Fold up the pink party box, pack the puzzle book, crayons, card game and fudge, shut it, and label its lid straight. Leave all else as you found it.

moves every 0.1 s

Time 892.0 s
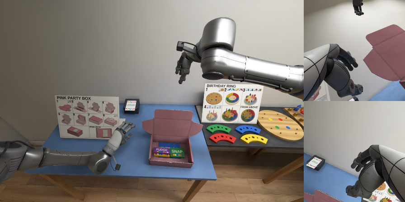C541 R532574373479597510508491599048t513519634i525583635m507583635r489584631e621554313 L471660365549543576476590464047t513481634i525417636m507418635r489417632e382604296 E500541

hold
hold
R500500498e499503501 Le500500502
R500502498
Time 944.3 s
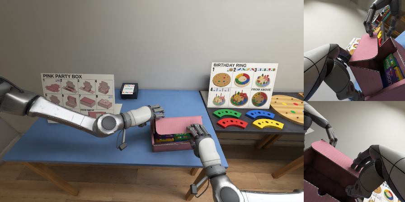C541 R544624332487553584491415552047t513519634i525582636m507582635r489584632e638606264 L503620351535578552417552478081t511498634i525401635m507401635r489400632e387555319 E500541

R500506497 L500503495
R500506497 L501503495
R500507498m499499500 L501503496
R499507498 L501502496
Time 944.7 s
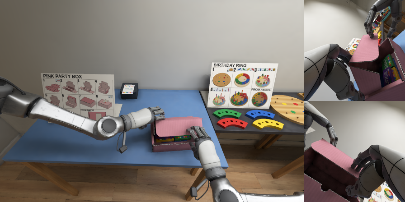C541 R544627331487553584491415552047t513519634i525582636m507582635r489584632e638607263 L504622350535578552417552478081t511498634i525400635m507401635r489400632e387556320 E500541

R499507498 L500502495
R499507498e499504503 L500502494
R499507498e499503503 L500503495e502500502
R500507499 L500503496e503500502
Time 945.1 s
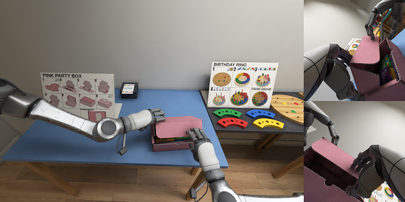C541 R544629330487553584491415552047t513519634i525582636m506582635r489584632e637608263 L504622348535578552417552478081t511498634i525400635m507401635r489400632e387556320 E500541

R500507499m501500501 L500502496i501500500e502502501
R499508499 L499503496e500503500
R499507499 L499503496e501504500
R499507499 L500503496e501505500
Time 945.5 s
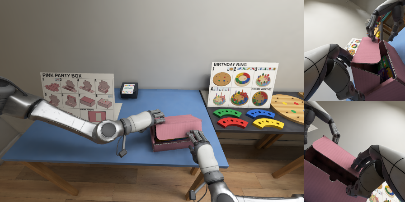C541 R544632330487553584491415552048t513519634i525582636m506583636r489584632e637609262 L503623347535578552418552478082t511498634i525400635m507401635r489400632e388557320 E500541

R499506499 L500503496
R499506499 L499504496
R499505500m501500500 L500503496i500501501
R499505501 L500501496
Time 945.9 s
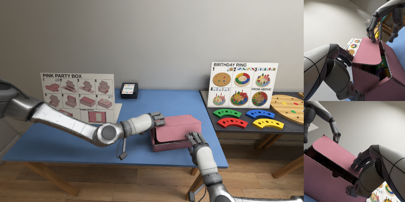C541 R544635329487553584491415552047t513519634i525582636m507582635r489584632e636610262 L504625345535578552418552478082t511498634i525400635m507401635r489400632e388559320 E500541

R499503500m500501500
R499501500
Rm500501500
Rm500501500 L500500499
L500499500t500499500i500499499m500502500r500501500
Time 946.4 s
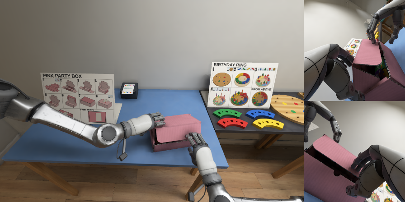C541 R543636330487553584491415552048t513519634i525583636m507583635r489584632e636610262 L504626345535578552417552478081t511498634i525400636m507401635r489400632e388560320 E500541

Ri500500499 L499492502t501495500i500502499m500505500r500504500
L499486505t501492500i500506500m500508500r500508500
L501484508500500501500t502490500i500509500m500510500r500510500
L504485510t502490500i500510500m500511500r500511500e505484504
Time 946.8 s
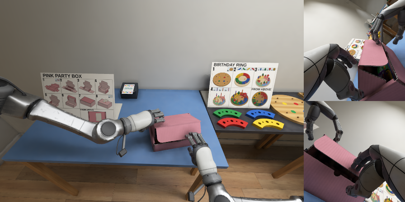C541 R544636330487553584491415552048t513519634i525583635m507584635r489584632e636610262 L504621347535578552417551478067t512490634i525406636m507409635r489408632e387556320 E500541

Ri500500501m500499500 L508487513t502490500i500510500m500511500r500510500e508488506
L511491516t502490500i500510500m500511500r500510500e511493507
L514494517t502491500i500511500m500511500r500511500e513497509
L517496517t501491500i500511500m500511500r500511500e516500510
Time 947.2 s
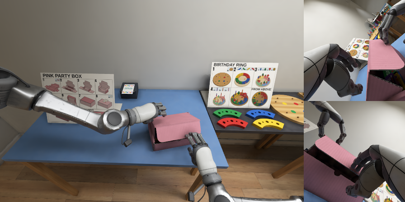C541 R543636330487553584491415552048t513519634i525583636m507583635r489584632e636610262 L508617354534578552417551478041t514478634i525419636m507423635r489421632e392552323 E500541

L520498514t501491500i500511500r500511500e519503511
L521501513t501491500i500511500m500505500r500506500e521504512
L522504511t501492500i500506500m500504500r500505499e523505512
Ri500499499 L523506509t500497500i500504500e523507512
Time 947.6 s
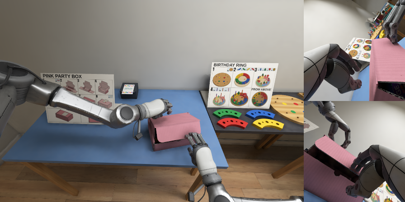C541 R543636330487553584491415552048t513519634i525584636m507583635r489584632e636610262 L518618360535578552417551478019t516467634i525433636m507432636r489432632e401553328 E500541

Ri500499499e499501502 L523505508m500501500e523508510
L522502508t500497499i500504499m500502499e522507509
L519502508t500499500i500500499m500501500e519506507
L517504507t500499500i500501500m500501500e518507506
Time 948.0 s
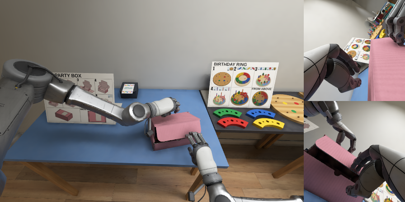C541 R543635329487553584491415552048t513519634i525582635m507584635r489584632e636610262 L528619364534578552417551478014t516465634i525436635m507434635r489433631e411554332 E500541

L516505505t500496499i500502500m500501500e517508505
L515508501t500500501i500499500m500499500e515511504
L512511497i500498500m500499500e513512503
L508511495e510512502
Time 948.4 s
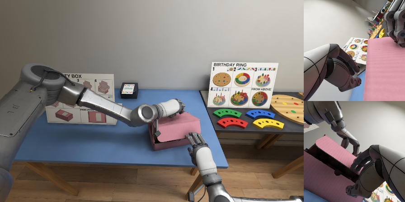C541 R543636329487553584491415552048t513519634i525583635m507584635r489584632e636610262 L535624365534578552417551478014t516465635i525435635m507434635r489433631e418559334 E500541

L503508495e505509501
Rm499499500 L500504496
L499502497t500501499
L499502497
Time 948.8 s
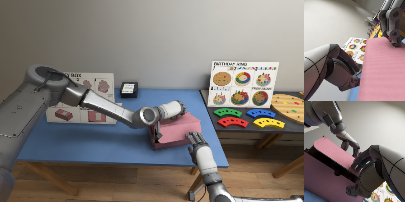C541 R543635329487553584491415552047t513519634i525583635m506582635r489584632e636610262 L536625364534578552417551478014t516464634i525434635m507434635r489433631e419560334 E500541

L499502497
L500501497
hold
Rm500501501 Lt500502501
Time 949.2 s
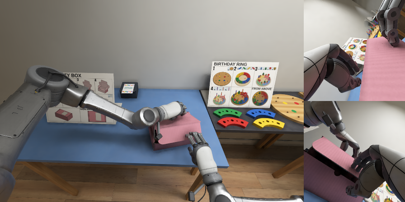C541 R543635329487553584491415552047t513519634i525583635m506582635r489584632e636610262 L536626364534578552417551478015t516464633i525434635m507434635r489433631e419560334 E500541

Rm501502501
R499501501
R498502502
R498501502
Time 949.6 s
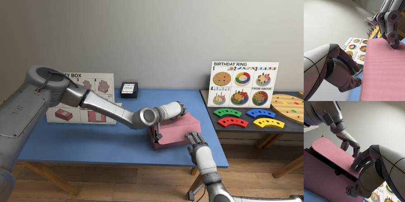C541 R543636330487553584491415552047t513519634i525583635m507582635r489584632e636610262 L536626364534578552417551478015t516465634i525434635m507434635r489433631e419560334 E500541

R499501503 Lt500502501
R498501503m500503501
R498501503
R498501503i500501501
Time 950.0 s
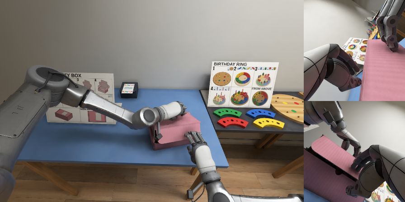C541 R543636331487553584491415552047t513519634i525582635m507582635r489584632e635610263 L536626364534578552417551478015t516465634i525434635m507434635r489433631e419560334 E500541

R498501504
R498501504m500503500
R498501505
R499501505
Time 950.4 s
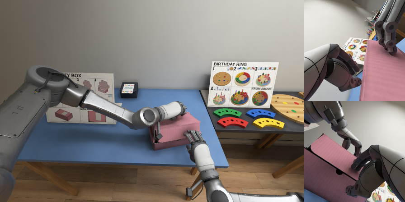C541 R543637333487553584491415552048t513519634i525581635m507585636r489584632e635611263 L536626364534578552417551478015t516465634i525434635m507434635r489433631e419560334 E500541

R499501505m500499500 Lt500503500
R499501504i501504501m500498500e498497504
R499501504e498497504
R499500504i500505500e498499504
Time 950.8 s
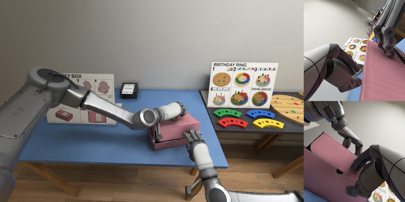C541 R543639335487553584491415552047t513519634i525581636m507583635r489584632e634611264 L536627364534578552417551478015t516465634i525434635m507434635r489433631e419561334 E500541

R499500503i500505500
Ri500506500
Lt499503501
R500499501i500507501
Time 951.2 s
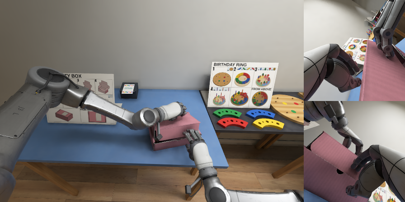C541 R542638335487553584491415552047t513519634i525581635m507583635r489584632e634611265 L536627364534578552417551478015t516465634i525434635m507434635r489433631e419561334 E500541

hold
hold
R499500501i500507500 L499502498
R499501500
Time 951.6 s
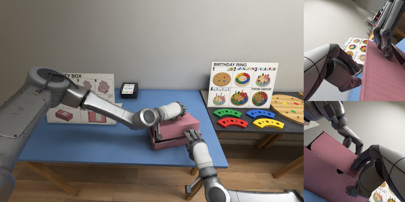C541 R543639336487553584491415552048t513519634i525583635m507583635r489584632e634611265 L536627364534578552417551478015t516464634i525434635m507434635r489433631e419561334 E500541

R499502500 L499504497
R499504499 L499505496
R499505499 L499505496
R499504499 L500505496t499505501
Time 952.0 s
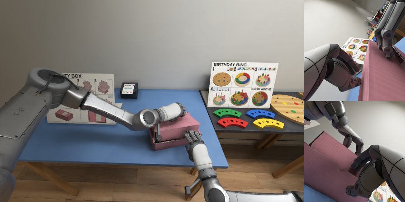C541 R542641335487553584491415552048t513519634i525583635m507583635r489584632e634612264 L536628364534578552417551478014t516464634i525434635m507434635r489433631e419562334 E500541

R499504499 L500505496
R499504498 L499505496
R499502497 Lt499506501
R500500495 L500504497t499506502
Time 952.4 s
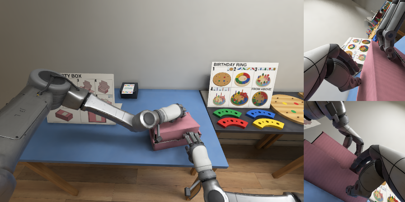C541 R542642334487553584491415552048t513519634i525583635m507583635r489584632e633612264 L536629363534578552417551478014t516464634i525434635m507434635r489433631e419563334 E500541

R501498492 L501505496t499507502
R502496490 L500505496
R501494489i500499500 L500505497
R501493488i500496500 L499504497
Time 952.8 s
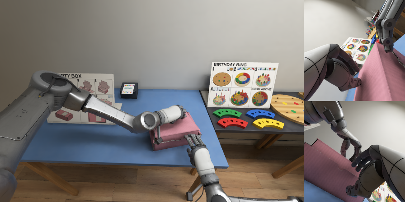C541 R543640330487553584491415553050t513519634i525587635m507583635r489584632e634612261 L536630362534578552417551478015t516465635i525434635m507434635r489433631e419564334 E500541

R501492490i500495500e503496499 L499504497
R501492492 L499505496
R500492494 L499505497
R499493495
